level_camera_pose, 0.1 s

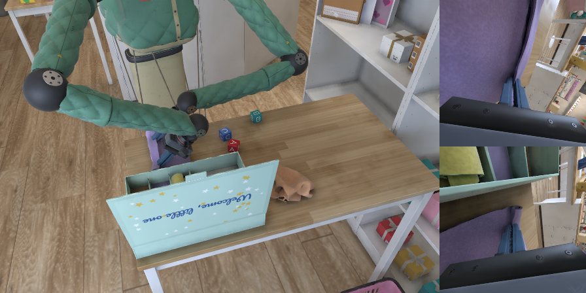R -264 937 921, -70 68 -19, -66 -73 -18, 3. L -306 939 1065, -71 68 -20, -66 -73 -19, 5. Base. Camera 962, -3 68 73, 100 4 0
R434734480430568481434427482003 L424735516429568480434427481005 B500500500

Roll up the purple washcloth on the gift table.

R435734481429568481434427482017 L425735517429568480435427481007
